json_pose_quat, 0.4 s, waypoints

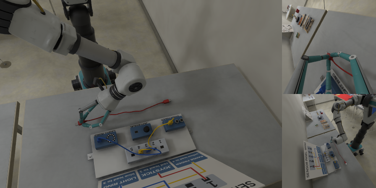R 538 -127 857, -3 -71 -71, 4 71 -71, 7, tips 0 -5 197, 12 5 199, -11 4 199. Camera 850 -62 1503, -46 28 -84, 39 92 9
{"arm": {"position": [0.538, -0.127, 0.857], "rotation": [0.005, -0.026, -0.924, 0.382], "gripper": 0.007, "thumb": [0.000, -0.005, 0.197], "index": [0.012, 0.005, 0.199], "middle": [-0.011, 0.004, 0.199]}}

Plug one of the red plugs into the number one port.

{"arm": {"position": [0.559, -0.100, 0.893], "rotation": [-0.039, -0.150, -0.940, 0.304], "gripper": 0.012, "thumb": [0.000, 0.004, 0.194], "index": [-0.016, -0.004, 0.187], "middle": [0.016, -0.003, 0.188]}}
